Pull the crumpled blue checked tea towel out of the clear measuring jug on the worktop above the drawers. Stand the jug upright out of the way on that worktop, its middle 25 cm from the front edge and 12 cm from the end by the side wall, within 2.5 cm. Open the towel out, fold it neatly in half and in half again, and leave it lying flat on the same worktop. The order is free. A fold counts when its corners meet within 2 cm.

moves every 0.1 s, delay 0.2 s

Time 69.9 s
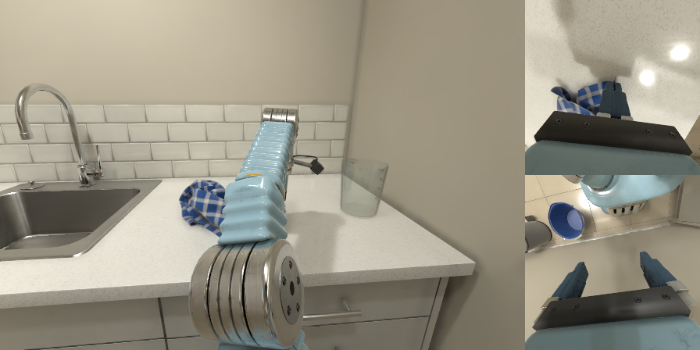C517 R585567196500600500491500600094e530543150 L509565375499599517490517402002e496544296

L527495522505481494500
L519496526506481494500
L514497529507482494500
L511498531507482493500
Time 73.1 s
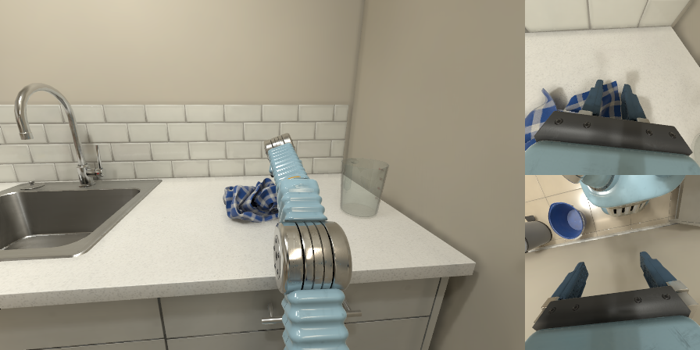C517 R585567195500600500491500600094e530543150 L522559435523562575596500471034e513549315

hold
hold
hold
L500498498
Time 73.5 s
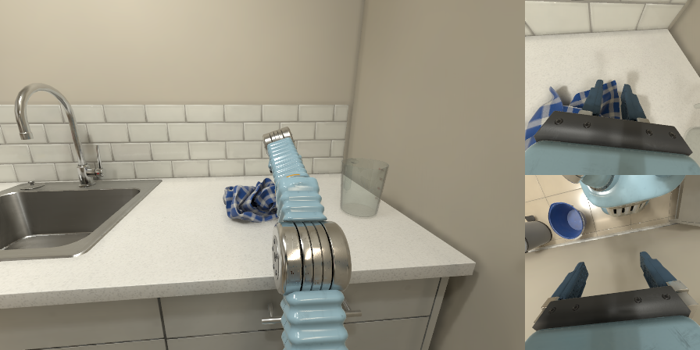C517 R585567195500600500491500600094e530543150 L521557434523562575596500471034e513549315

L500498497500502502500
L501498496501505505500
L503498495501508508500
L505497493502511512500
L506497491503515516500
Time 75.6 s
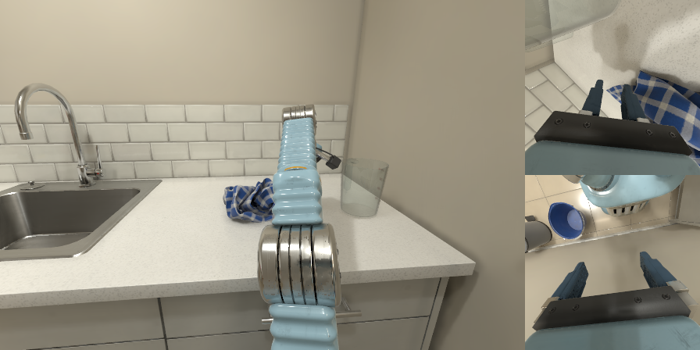C517 R585567195500600500491500600094e530543150 L531553408522580555416544469034e508546307

L498495485504529521500
L498495487504526519500
L497495488503523515500
L497495490502519513500
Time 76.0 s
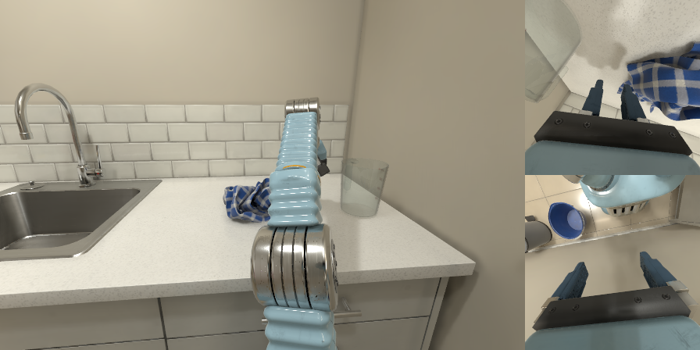C517 R585567195500600500491500600094e530543150 L531551402520583552402517509034e507545305

L498496492502515510500
L498497494501511507500
L498497496501507505500
L499498498
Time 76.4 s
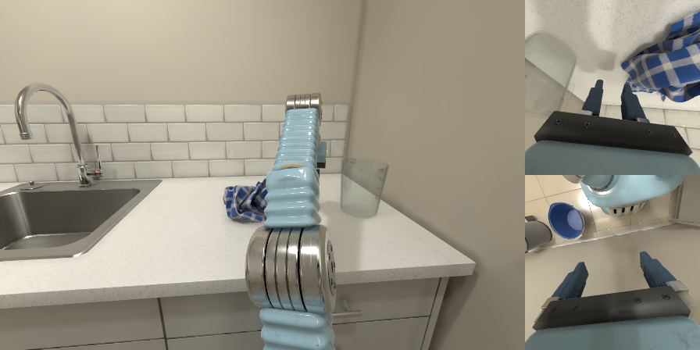C517 R585567195500600500491500600094e530543150 L530550399519585550405502532034e506545305

hold
hold
L499505502498499500503
L497513506495499501500
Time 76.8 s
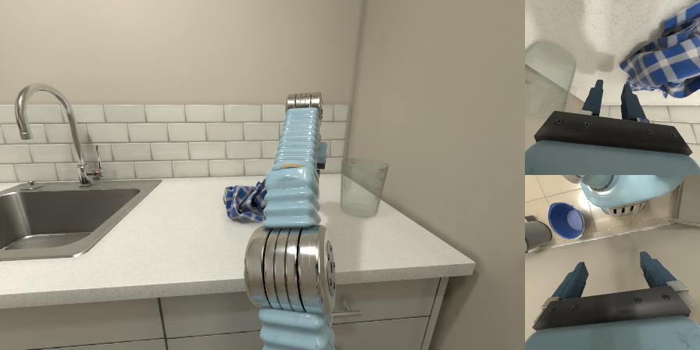C517 R585567195500600500491500600094e530543150 L530550398518585550406500534034e506545304

L496524512492498503500
L495530516490498503500
L496532515490498503500
L496529511493498502500
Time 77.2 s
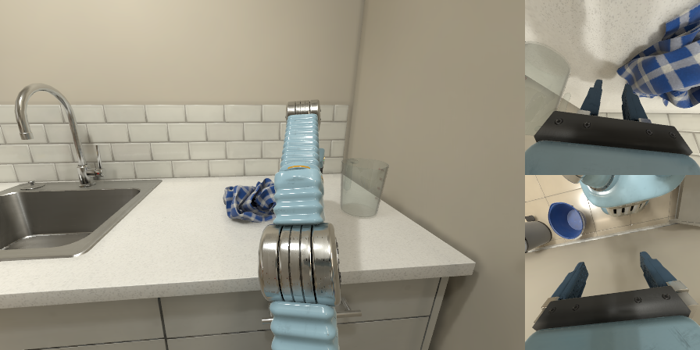C517 R585567195500600500491500600094e530543150 L529559403514590541405500532037e512547311

L497521505496499501500
L498512500
L500504499
hold
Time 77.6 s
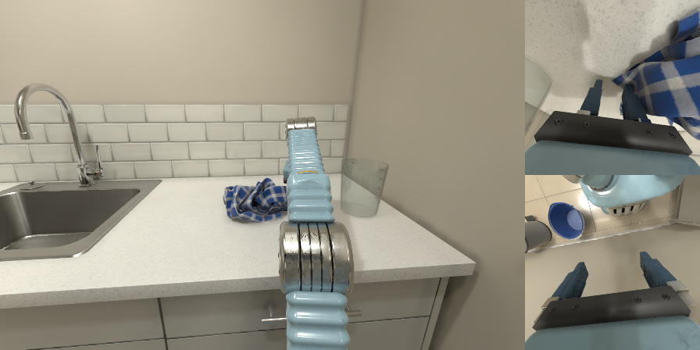C517 R585567195500600500491500600094e530543149 L528569406512593535405501531037e514549314

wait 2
L499499499
hold
L500500500
L500501500
hold
L500500500500500500500
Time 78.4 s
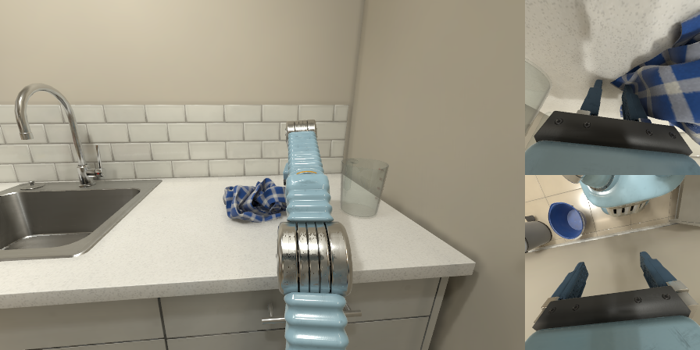C517 R585567196500600500491500600094e530543150 L528569406512593535405500531037e514548314

L500501500500500500495
hold
hold
hold
L500501500500500499496
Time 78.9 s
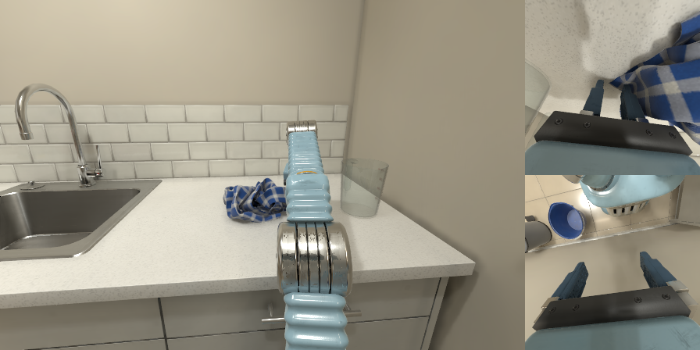C517 R585567195500600500491500600094e530543150 L528569406511593536405500531032e514548313

hold
L500501500500500500495
hold
L501501499499500499495
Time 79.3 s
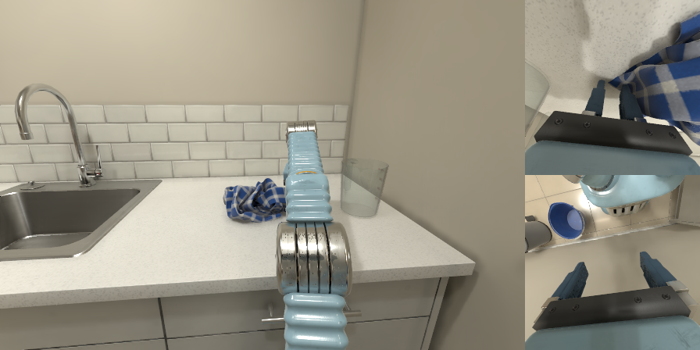C517 R585567195500600500491500600094e530543150 L528569406511593536405500531024e514548313

hold
L500501500500500499495
hold
L500501500500500500493
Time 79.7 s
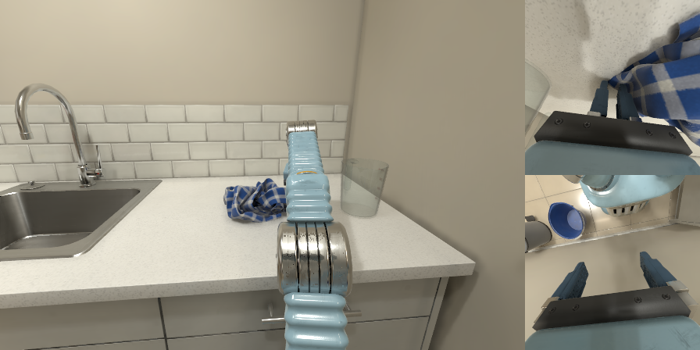C517 R585567195500600500491500600094e530543150 L528569406511593535405500531015e514548313

L500501500500500500493
hold
hold
hold
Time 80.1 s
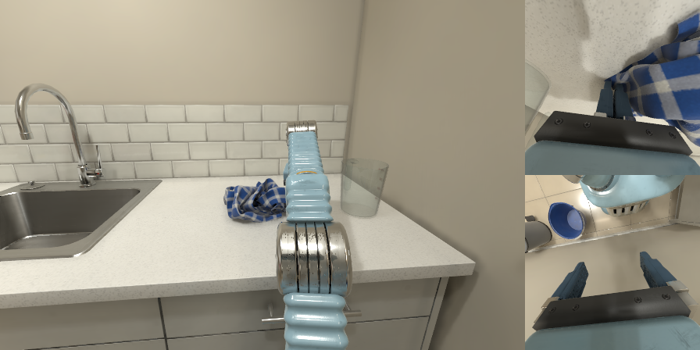C517 R585567195500600500491500600094e530543150 L528569406511593536405500531007e514548313

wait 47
L500497498499499500500
L499492496500498501500
L497483493501496502495
L495474489502494502500
L495470489504491501500
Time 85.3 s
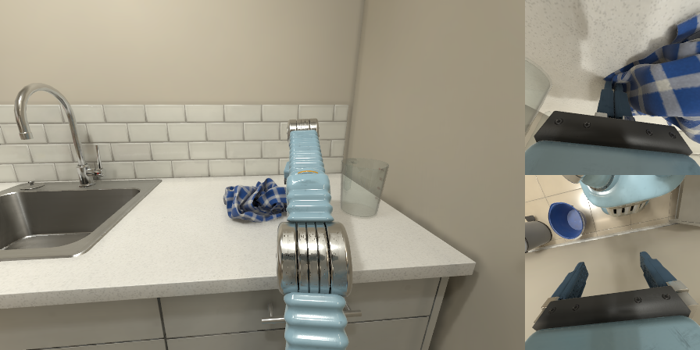C517 R585566195500600500491500600094e530543149 L528567405509593536404498528003e514548313

L496470489505488498500
L496471490506486495500
L497472490507485492500
L497471491508485491500
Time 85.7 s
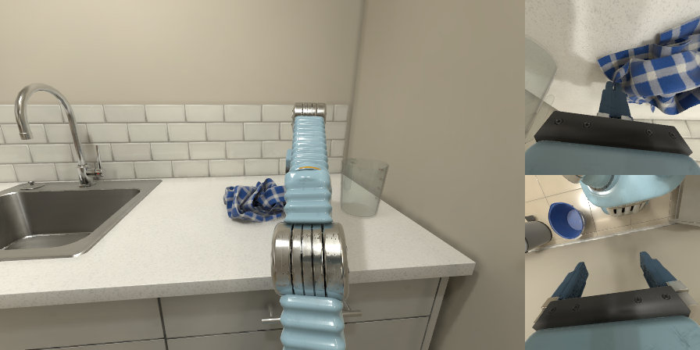C517 R585567195500600500491500600094e530543150 L526556401505590543401499513002e512547311

L497471491508485491500
L497472491508485490500
L497472490508485490500
L497473490507485489500
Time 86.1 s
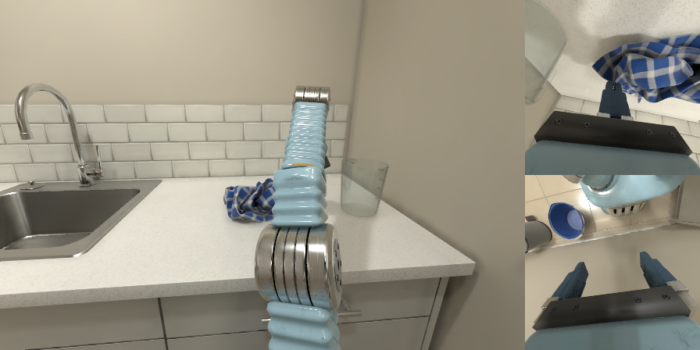C517 R585567195500600500491500600094e530543150 L525545398506584554401512492002e508545306

L497474490506485489500
L498478488505485488500
L499482486504486488500
L500484485502486488500
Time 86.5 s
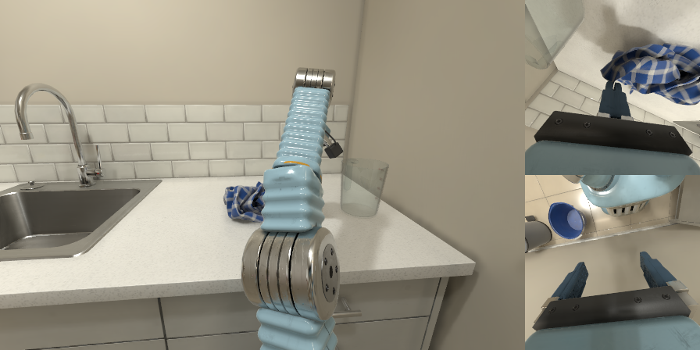C517 R585567195500600500491500600094e530543150 L524535394506578562408528473002e505544302

L500485484501485487500
L501486484501485487500
L500487484501486487500
L501487484500486486500
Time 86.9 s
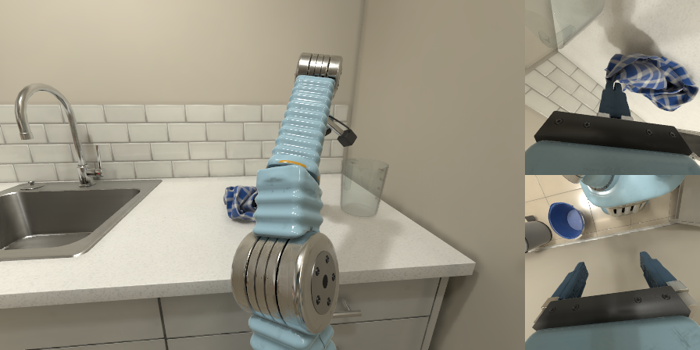C517 R585567195500600500491500600094e530543150 L525529388506576565422544456002e503543298

L501487484500486486500
L501486484500487487500
L500488485501488488500
L500491489500491491500
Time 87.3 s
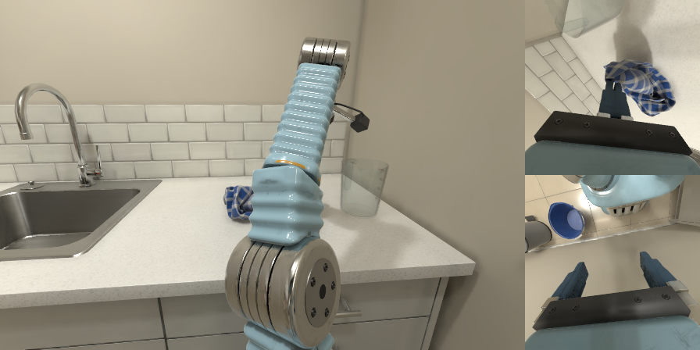C517 R585567195500600500491500600094e530543150 L525525382508574567441557443002e502543296

L500493493500494494500
L500496497500497497500
L499498498
hold
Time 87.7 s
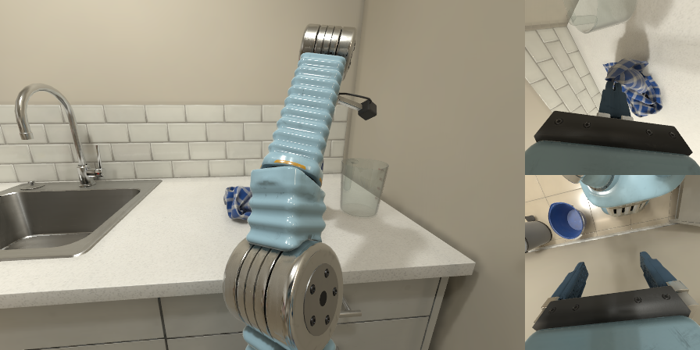C517 R585567195500600500491500600094e530543150 L526522379508573568452563438002e502542294

hold
hold
hold
hold
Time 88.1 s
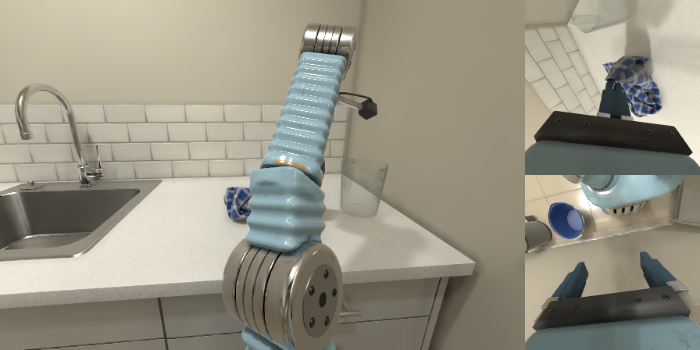C517 R585567195500600500491500600094e530543150 L525522378508573568452563438002e502542294

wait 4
L501500497499498498500
L503503494497495496500
L505507489495492493500
L507510485493490490500
L508512482492488488500
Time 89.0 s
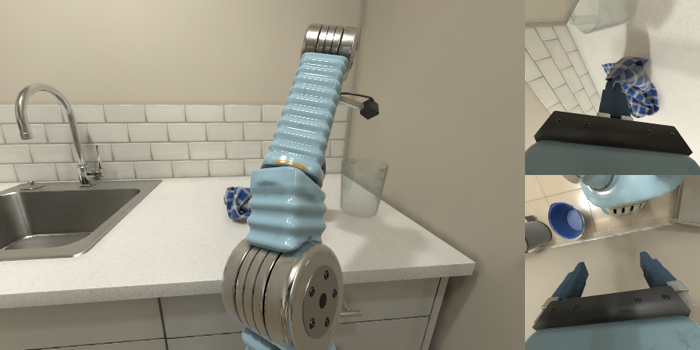C517 R585567195500600500491500600094e530543150 L526523377508575566457562434002e502542293

L509514481491487488500
L510515480490487488500
L510514480490486488500
L510514480490486489500
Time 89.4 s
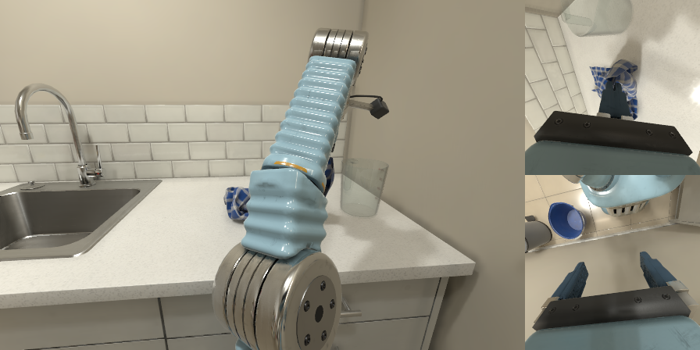C517 R585567195500600500491500600094e530543150 L530529370509580559479559422002e500542289

L510514480490486490500
L510515480489485491500
L510516480489485491500
L511518480488486492500
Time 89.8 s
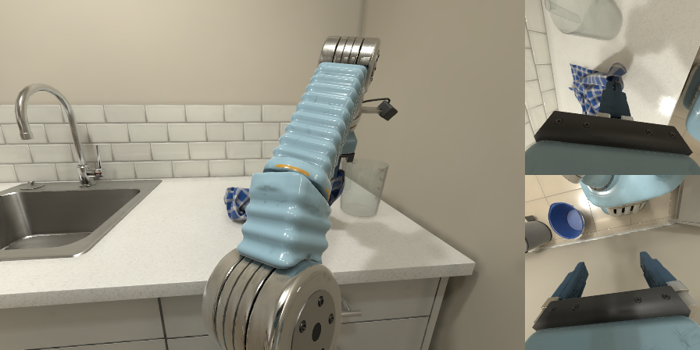C517 R585567196500600500491500600094e530543150 L534536362511586549504549413002e499541285

L512521481487487493500
L514526481485487494500
L514529481485487494500
L514531481484488496500
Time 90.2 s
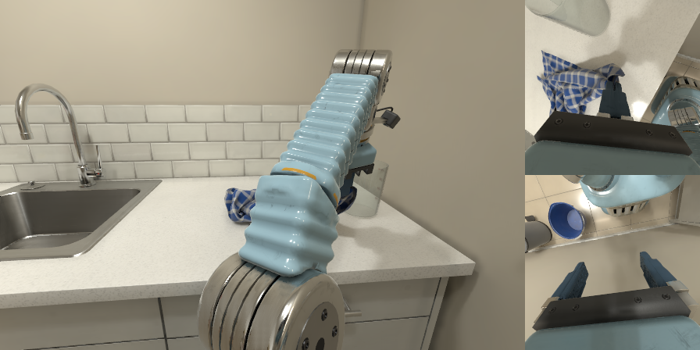C517 R585567196500600500491500600094e530543150 L539544355511592536526533409002e499541283

L514531482484488497500
L514531483485489498500
L512530485486490499500
L508526488490493500500
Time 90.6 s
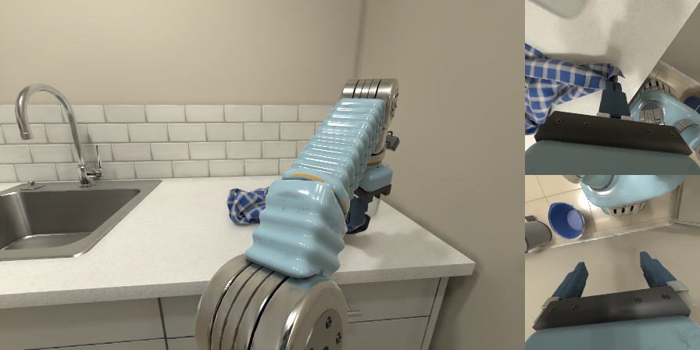C517 R585567195500600500491500600094e530543150 L545557348511598518543511411002e499541281

L505522493494495500532
L502515496
L500508499
L498498500
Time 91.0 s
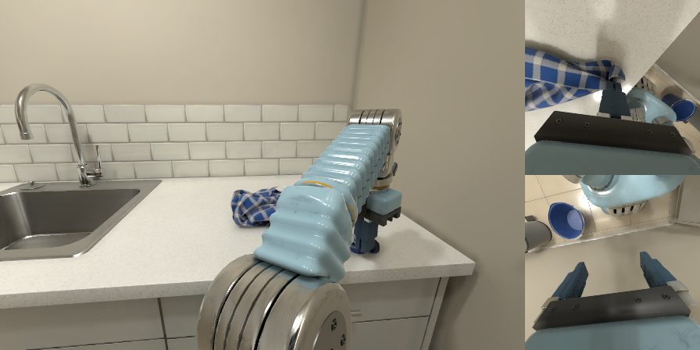C517 R585567195500600500491500600094e530543150 L549568343510599507552500414013e499541280

L498490499
L497481498
L497475498
L497476499
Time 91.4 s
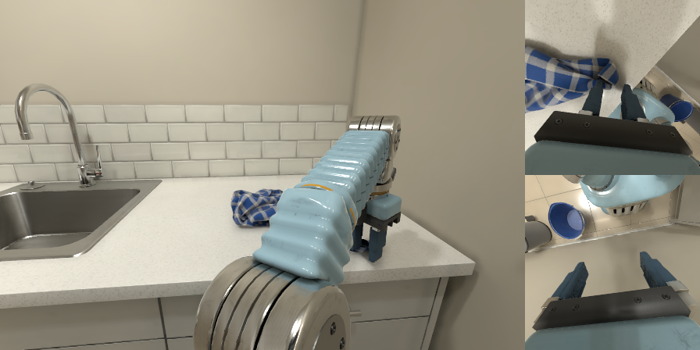C517 R585567195500600500491500600094e530543150 L549567343510599507552500415034e499541281

L498481499
L499489499
hold
hold
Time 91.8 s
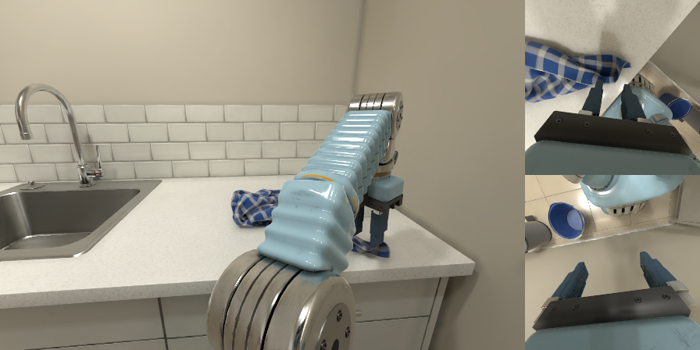C517 R585567196500600500491500600094e530543150 L548559343510599507552500414034e501541283

hold
R499498505501498498460 L498498501
R498496512502495497460 L497496503501499499500
R496494523503491494460 L495495506503498499500
R495493531505487492460 L494493508505497499500
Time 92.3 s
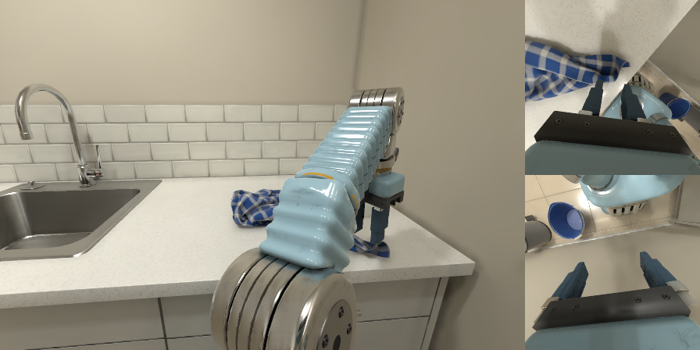C517 R585566197501600501489499599088e530543150 L548558343510599507552500415034e501541284

R494492537506485490460 L492491510506496500500
R494491540506484490460 L491489513507495500500
R494490542506484489463 L489488515508494499500
R494490541507484490500 L488488517509494499500
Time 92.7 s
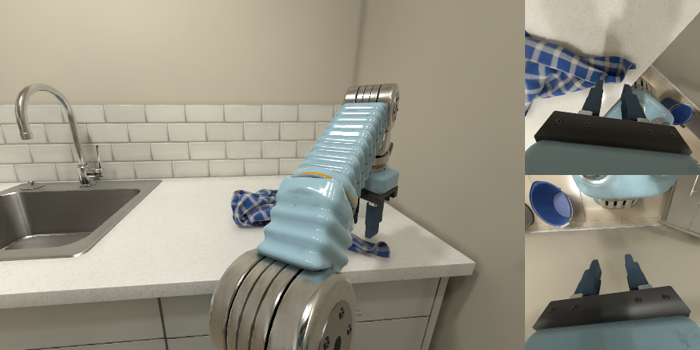C517 R583564210512599508472496596030e530543152 L545556347511598514556506417034e501541283

R494490540507484490500 L487487518509494499500
R494491541507484489500 L487488518508493499500
R493490542507484489500 L487490520507492499500
R493490541507483489500 L486491521507492499500
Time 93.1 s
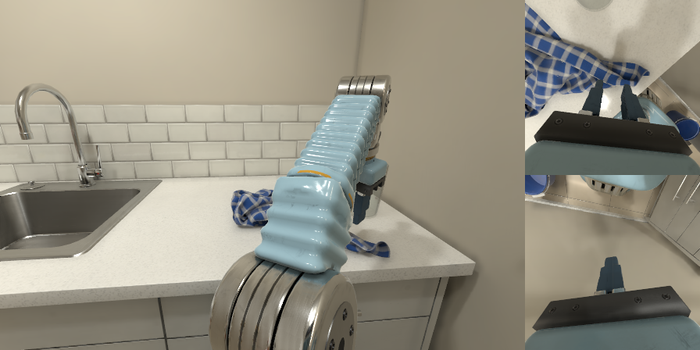C517 R581560227522595520450494586000e533542154 L541551354510596526563514423034e502541282

R493490542507483489500 L485492524506491499500
R493490541507484490500 L484493524505491498500
R493490542507484490500 L485495525505491498500
R492491543507485490500 L485495526504491498500
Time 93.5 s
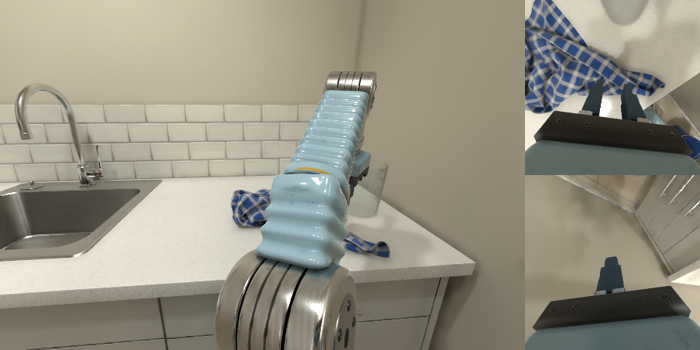C517 R578557244530589534431496572000e535542158 L535548363508593535572519433034e503541285

R490494547507487492500 L484495527504490498500
R487497551507488494500 L483495527505490498500
R486499555507489496500 L483495527505491498500
R484500557507491497500 L484494528505491498500
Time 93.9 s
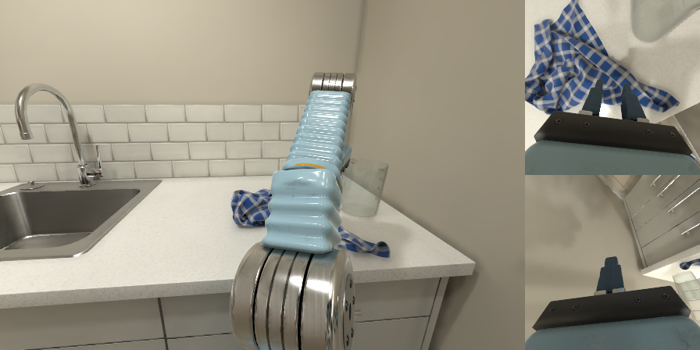C517 R575554262532582548418499557000e540541165 L529547374506591541581520444034e506541290

R484502558507492497500 L484495528505492498500
R484502557507492497500 L484495527505492498500
R484501558507491497500 L483495526505492497500
R484501558507491497500 L484496527505492497506
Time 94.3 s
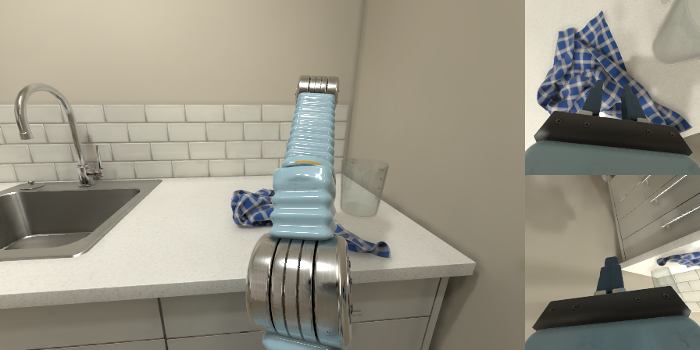C517 R569555285529576559411499546000e546543179 L523546386504588547587520455034e508542296

R484502558507491498500 L484499528505493496500
R484502557507492498500 L485501527506494496500
R485502558507492497500 L486502527506494495500
R484501557507492497500 L486503526507495494500
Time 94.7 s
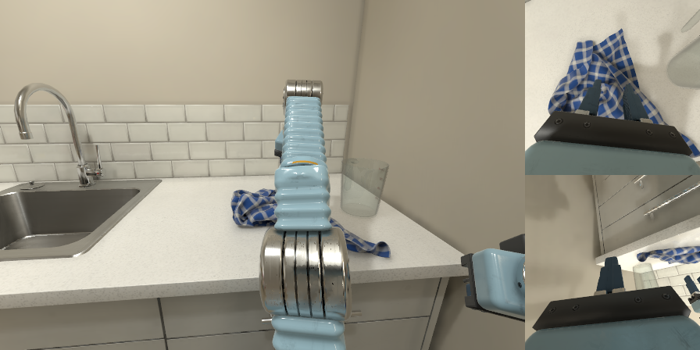C517 R563556309524570568406498534000e549547197 L517545397503585553592518466040e510544303

R485502556507492497500 L487506527507495493500
R486504553507492498500 L487507526507496493500
R489508547506494498500 L488507527507496492500
R494513537504496498500 L488507526507496493500
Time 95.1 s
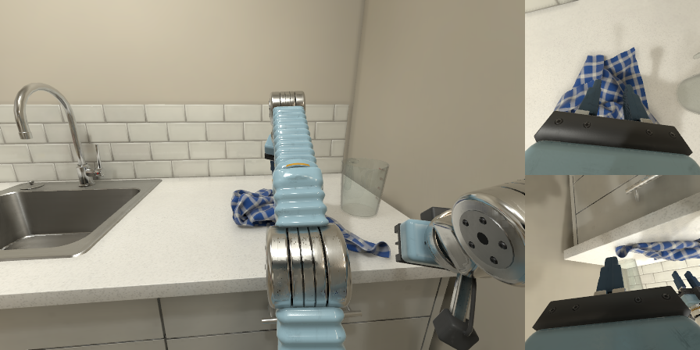C517 R556558332518563576403499523000e547555216 L512548408506580560596513474040e510546307

R499517525503498499500 L488507524507496493500
R501519517 L488506522507497494500
R501516509 L490505519505498494500
R500512505 L492503515504498495500
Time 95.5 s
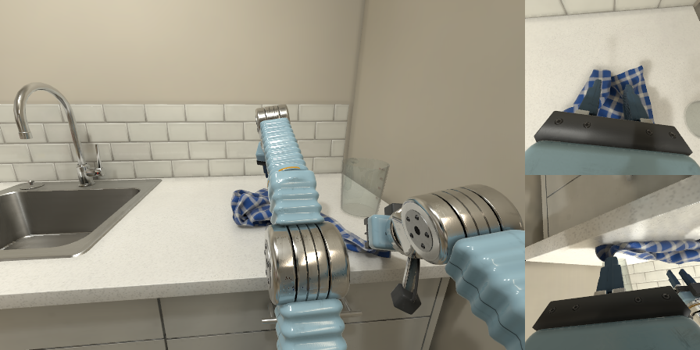C517 R555564345515559579402500518000e546561225 L507552419510573568598505480040e510547309

R501508501 L495501510503498497500
R501504499 L496501506503499498500
L498500503
hold
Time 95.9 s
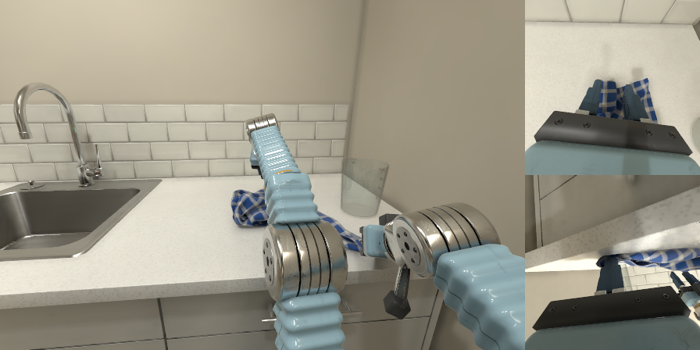C517 R555568348514558580402500518000e547561225 L504553425512569571599500483040e510548312

hold
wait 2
L501498499
hold
L501498499
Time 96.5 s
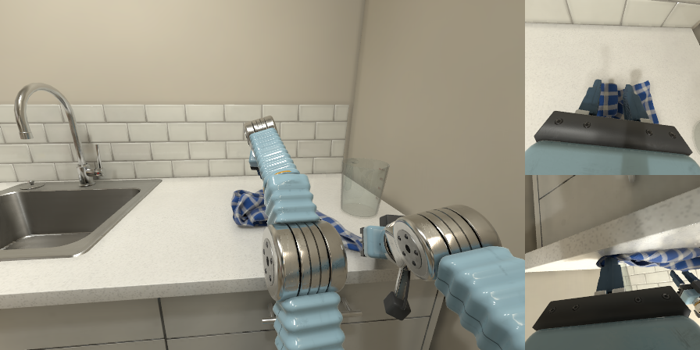C517 R555568348514558581402499518000e548561225 L504554426513568572599500483040e510548312

hold
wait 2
L500503502
L500509506
L499517512
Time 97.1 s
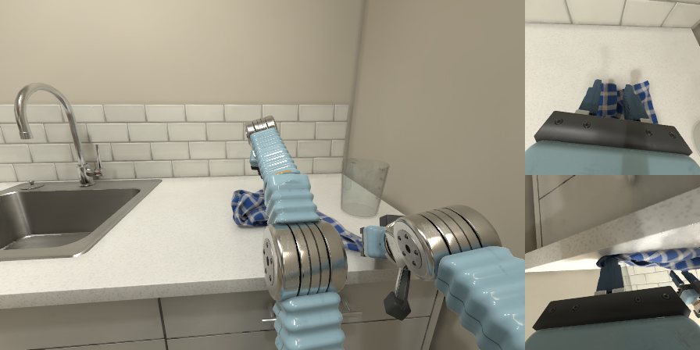C517 R555568348514558581402499518000e548561225 L504554426513568572599500483040e510548312

L499522515
L499524514
L499522509
L499515503
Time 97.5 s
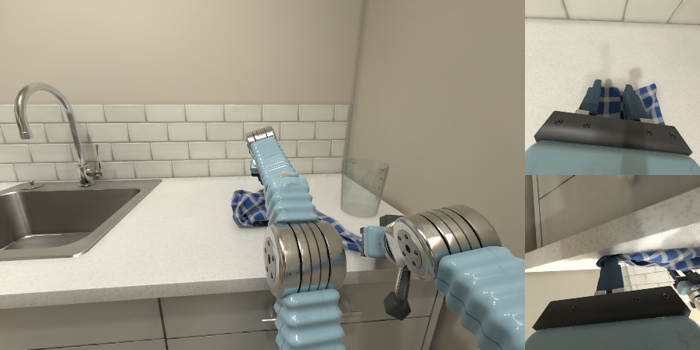C517 R555568348514558581402499518000e548561225 L504563431513568572598500483040e511549315

L500509500
L500503499
hold
hold
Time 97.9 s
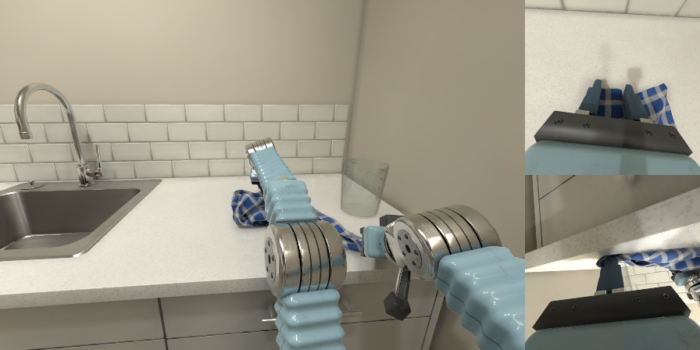C517 R555568348514558581402499518000e548561225 L504568433513568572599500483040e511549314

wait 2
L500500501
L500500502
L500501502
L500501501
hold
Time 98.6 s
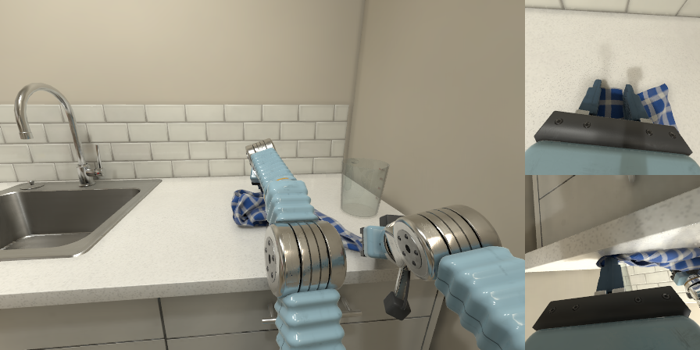C517 R555568348514558581402499518000e548561225 L504568433513568572599500483040e511549315

L500501501500500500490
L500502501500500500490
L501502500499500500490
L501502500499500500490
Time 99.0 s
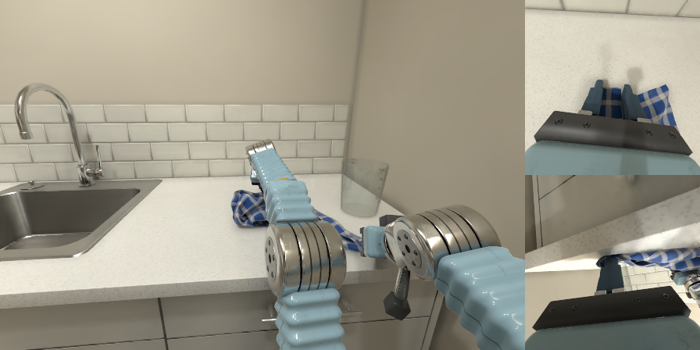C517 R555568348514557581402499518000e548561225 L504568434512568573599500483030e511549315

L501502500499500499490
L501502500499500499490
L501502500499500500492
L501502500500500500494
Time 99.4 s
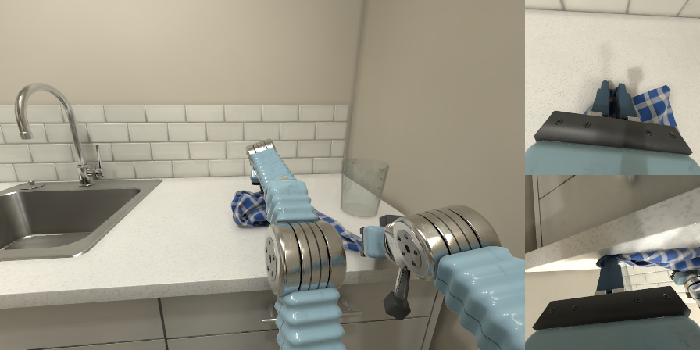C517 R555568348514557581402500518000e548561225 L504568434512568572599500483011e511550315

L501503501
hold
R500504500 L500502500
hold
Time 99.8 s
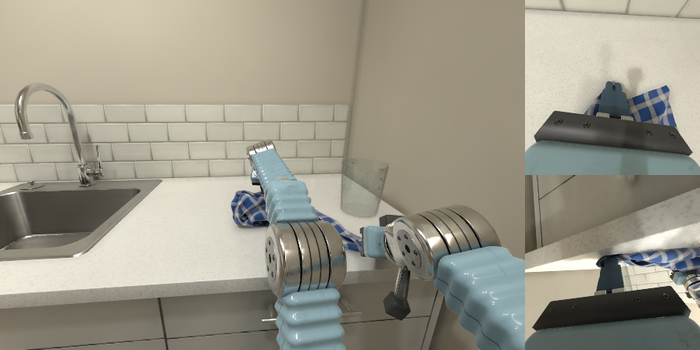C517 R555568348514557581402500518000e548561225 L504568434512567573599500483003e511549315

hold
L500503501
hold
hold
hold
L500502500
L500503500
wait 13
L500503501
hold
L500503500
hold
hold
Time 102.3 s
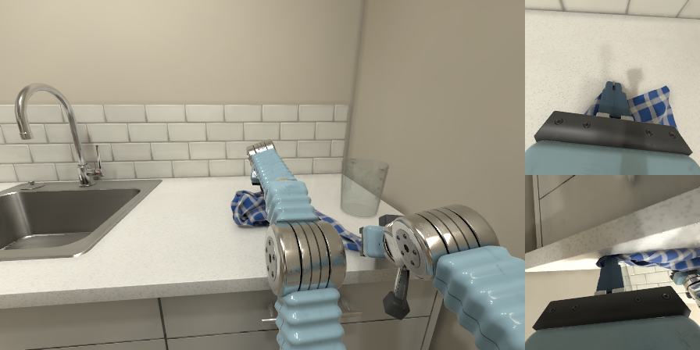C517 R555568348515558580402500518000e547561226 L504568434512567573599500483003e511550316

hold
hold
hold
L500503501
hold
L500503500
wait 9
L500499498498500502500
L499494495497499506500
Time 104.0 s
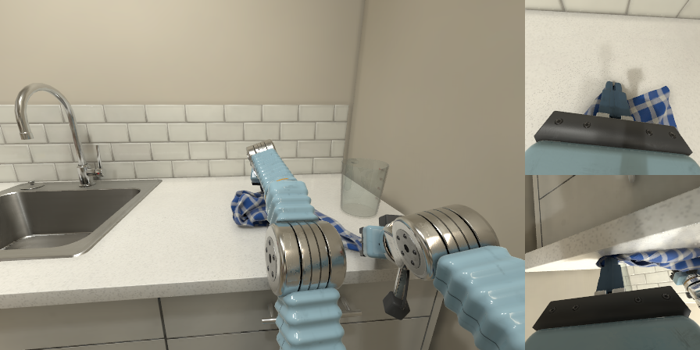C517 R555568348515558580402500518000e547561226 L504568434512567573599500483003e511550315

L497484491497498511500
L496474486497498514500
L495467482498501516500
L493464481500505516500
